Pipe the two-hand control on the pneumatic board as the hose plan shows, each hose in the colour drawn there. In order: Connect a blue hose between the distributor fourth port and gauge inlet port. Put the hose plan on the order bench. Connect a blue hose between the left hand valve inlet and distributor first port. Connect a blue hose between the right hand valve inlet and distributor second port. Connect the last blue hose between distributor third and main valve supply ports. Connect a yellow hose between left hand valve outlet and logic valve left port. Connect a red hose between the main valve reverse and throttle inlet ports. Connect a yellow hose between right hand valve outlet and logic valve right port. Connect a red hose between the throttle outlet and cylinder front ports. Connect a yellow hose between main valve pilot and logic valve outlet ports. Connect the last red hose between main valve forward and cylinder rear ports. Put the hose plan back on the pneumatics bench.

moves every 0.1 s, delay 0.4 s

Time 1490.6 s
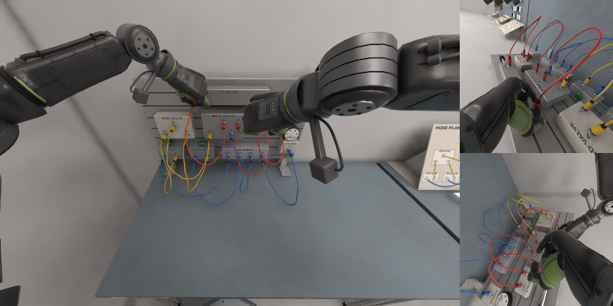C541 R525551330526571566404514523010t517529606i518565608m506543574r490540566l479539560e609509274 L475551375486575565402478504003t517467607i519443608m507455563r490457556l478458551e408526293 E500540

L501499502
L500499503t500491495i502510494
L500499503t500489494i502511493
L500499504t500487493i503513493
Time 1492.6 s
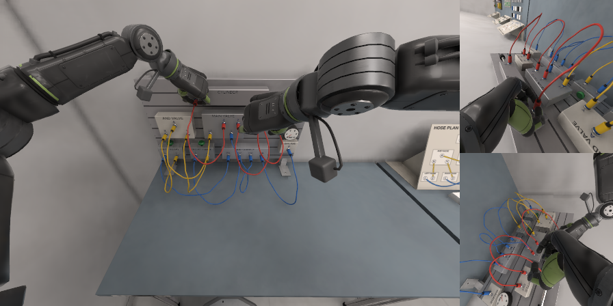C540 R525551331526570566404513523010t517529606i518565608m506543574r490540566l479539560e608509276 L475551379487575565402478505002t520467606i519443607m507455563r490457556l478458551e411527297 E500540

hold
hold
hold
L499500501
hold
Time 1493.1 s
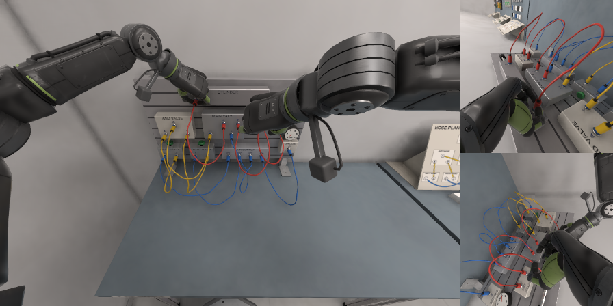C541 R525551331526570566404514523010t517529606i518565608m506543574r490540566l479539560e609509275 L475551378487575565402479505002t520467607i519443607m507455563r490457556l478458551e411527296 E500540

L500500500
L500500499
L500500498
L500500497
L500500496
L500500496
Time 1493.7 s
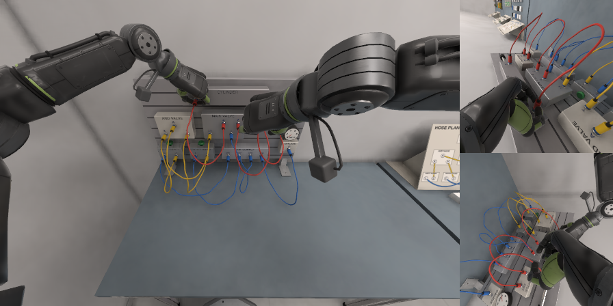C541 R525551331526571566404514523010t517529606i518565608m506543574r490540566l479539560e608509275 L475551378486575565402479504002t520467607i519443607m507455563r490457556l478458551e410527296 E500540

L500499495
hold
L501499495
hold
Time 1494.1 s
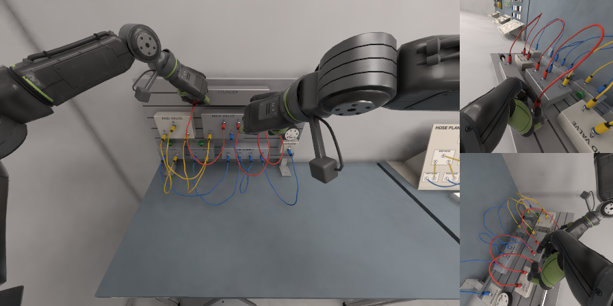C541 R525551330526571566404514523010t517529606i518565608m506543574r490540566l479539560e609509274 L475551377486575565402478504002t518467607i518443608m507455563r490457556l478458551e409527295 E500540

L501499496
hold
Lt500486493i503514491
L501499497t500495498i501505498
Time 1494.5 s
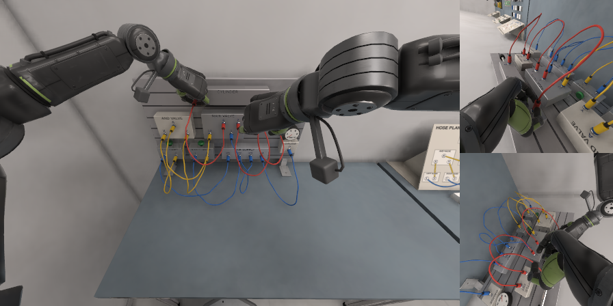C541 R525551330526571566404514523010t517529606i518565608m506543574r490540566l479539560e609509274 L475551376486575565402479504002t517466607i518443608m507455563r490457556l478458551e409527294 E500540

Lt500501500i500499500
L501499498t500504501i499497500
Lt500506501i499495499
Lt501508501i499490499m500501505r500502503l500502504
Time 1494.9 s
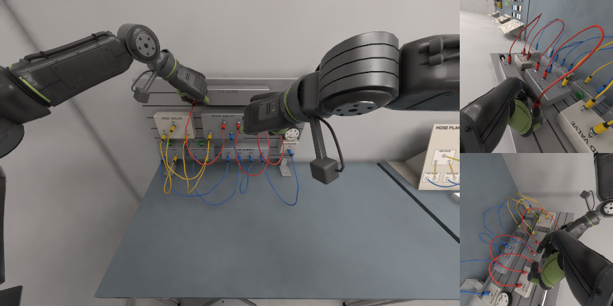C541 R525551330526571566404514523010t517529606i518565608m506543574r490540566l479539560e609509274 L475552376486575565402479504002t516466607i518443608m507455563r490457556l478458551e409527294 E500540

Lt501505500i499493499m500500506r500503504l500501503
Lt501501499m500500506r500502506l501502506
Lm500500506l500501503
Lm499501505r500500502l500500503
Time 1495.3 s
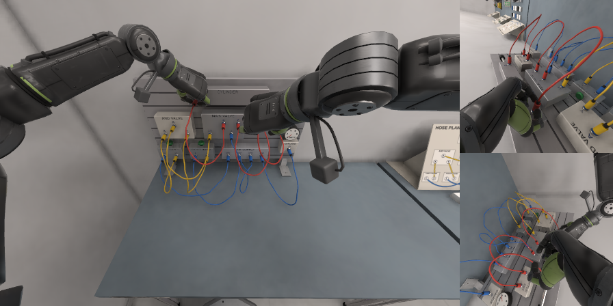C541 R525551330526571566404513523010t517529606i518565608m506543574r490540566l479539560e609509275 L475552376486575565402478504009t516471608i518439608m507455563r490457556l478458551e409527295 E500540

Lt500499499r500500502l500500502
Li500501500m500500502r500500502
hold
Lr500500502l500500501
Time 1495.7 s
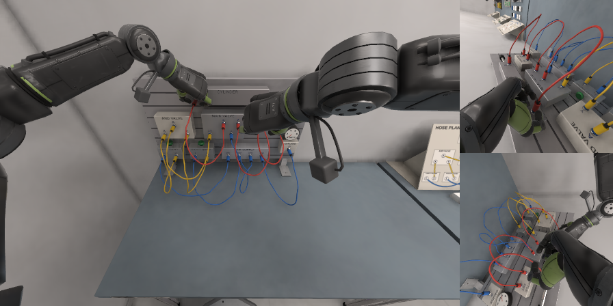C541 R525551330526571566404513523010t517529606i518565608m506543574r490540566l479539560e608509274 L475552377486575565402478504014t517474607i517433608m507456571r490459562l478460556e409527294 E500540

L499498498r500500502
hold
Ll501501501
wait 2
R505500499 L502491496
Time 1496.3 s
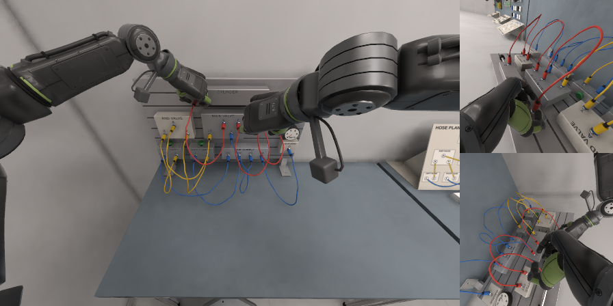C541 R525551330526571566404513523010t517529606i518565608m506543574r490540566l479539560e608509275 L475551376486575565402478504013t517473606i517434608m507456574r490460565l478460559e409527294 E500540

R510501499500501500500 L503483492
R515502499500502501500 L501479485501501500500
R518502500 L496481477501501499500
R521503500500502501500 L488486468502502498500e476496481
R523504500 L482490461503502498500
R523504500501502501500 L479492458504502498500
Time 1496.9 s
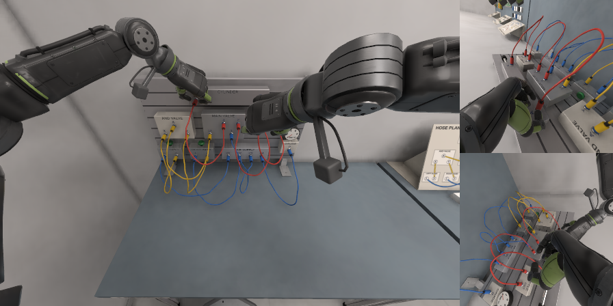C541 R527551330526571566404514524010t517529606i518565608m506543574r490540566l479539560e610510274 L475548375486575565402478504013t517473606i517434608m507456574r490460566l479461560e409525294 E500540

R523503500501502501500 L480493460503502498500
R524503500500502500500 L484497467501499497500
R525504500500503500500 L488501475498494496500
R525504501500503501500 L492504484496489495500
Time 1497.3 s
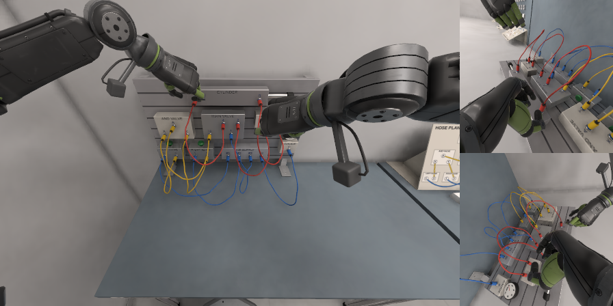C541 R534553331527571565404512526010t517529606i518565608m506543574r490540566l479539560e617516270 L472543365489573567402480506013t517473606i517434608m507456574r490460566l479461560e399524286 E500540

R525503501500502501500e513514484 L495506489495486494500e493498489
R524502500500502501500 L496506490495485493500
R523502499501502501500 L495506489495485493500
R523503499500502501500 L494506490495485493500
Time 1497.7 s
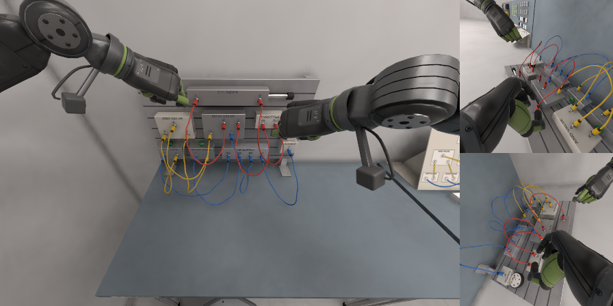C541 R545555332528571565405511529010t517529606i518565608m506543574r490540566l479539560e625523265 L465541350492571570401484505013t517473606i517434608m507456574r490460566l479461560e389527276 E500540

R524503500500502501500 L494506490495486494500
R524503501500503501500 L494506491495486494500
R524504501 L495506491496485493500
R523504501500502500500 L495506490496485493500
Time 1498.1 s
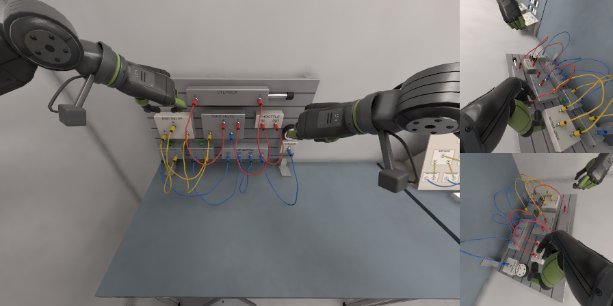C541 R555557332529571564406509532010t517529606i518565608m506543574r490540566l479539560e630529257 L462544345485577562401493486013t517473606i517434608m507456574r490460566l479461560e386527272 E500540

R522505500501502500500 L494507490495485494500
R517511501501502501500 L493507490495485494500
R513517502 L494507490495486493500e498498494
R511520503500501501500 L494506491495486493500
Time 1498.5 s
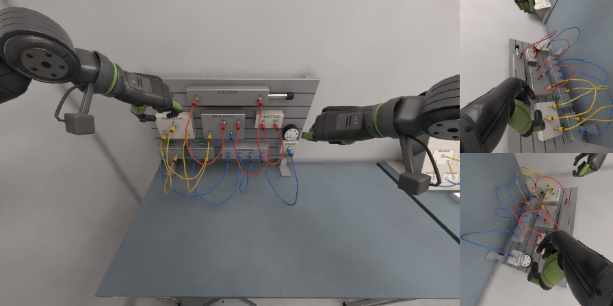C541 R567559333530571563407508535010t517529606i518565608m506543574r490540566l479539560e634537251 L459547341480583552407501462013t517473606i517434608m507456574r490460566l479461560e384528269 E500540

R510520502 L494506491495485494500
R510521502501501501500 L494507490495485494500
R511521503 L494506490495485493500
R512521503 L493506491496485493500
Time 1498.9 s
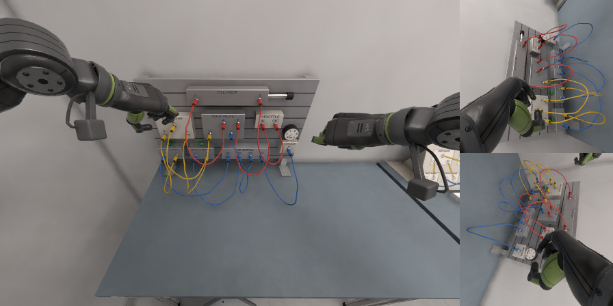C541 R575564334530571563408506538010t517529606i518565608m506543574r490540566l479539560e636544247 L456551337479589541418507443013t517473606i517434608m507456574r490460566l479461560e383528267 E500540

R511520503500501501500 L493507491496486494500
R511520503 L493507490495486494500
R511520502501501501500 L493507490495485493500
R511520502 L493507491495485493500
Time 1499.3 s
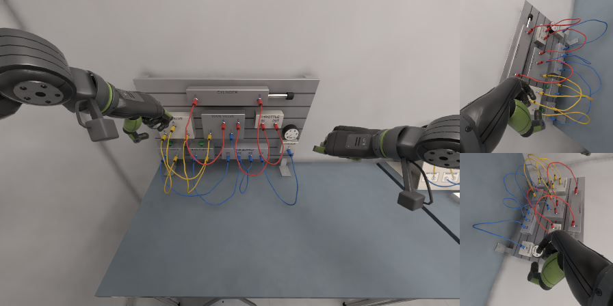C541 R579572335530571563408505539010t517529606i518565608m506543574r490540566l479539560e637549243 L454554333479593531432509427013t517473606i517434608m507456574r490460566l479461560e382528265 E500540

R510520503501501501500 L493507490495486494500
R510520503 L493507490495486494500
R511520503 L493507491495485494500e498499495
R511520503500501501500 L492507491495485493500
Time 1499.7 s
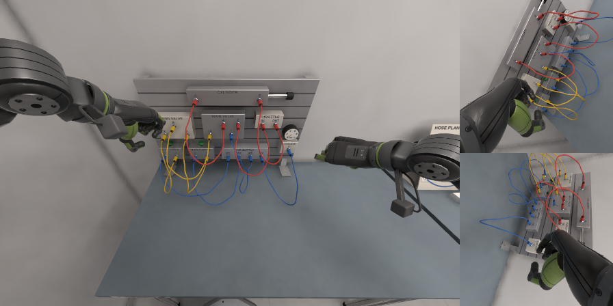C541 R585583337530572563408503540010t517529606i518565608m506543574r490540566l479539560e638552239 L451558329484597519453509412013t517473606i517434608m507456574r490460566l479461560e380529263 E500540

R511520502 L493506490495486494500
R510517501501501501500 L494506490496487494500
R508516501 L494506492496488495500
R506512501 L495504494497491496500
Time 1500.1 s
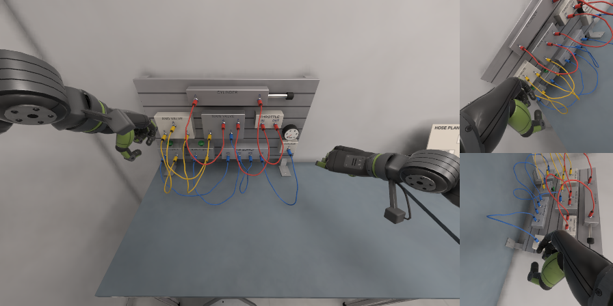C541 R589590339530571563409502541010t517529606i518565608m506543574r490540566l479539560e638555237 L449561325490599510471507405013t517473606i517434608m507456574r490460566l479461560e380530262 E500540

R504507501 L496502495498494497500
R502503500500500501500 L498501497499497499500
hold
hold
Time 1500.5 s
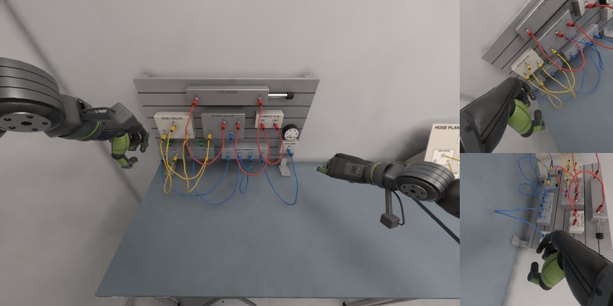C541 R593599340530572563409501542010t517529606i518565608m506543574r490540566l479539560e638556236 L446564321498600502491502400013t517473606i517434608m507456574r490460566l479461560e378531260 E500540

hold
hold
hold
R498498499
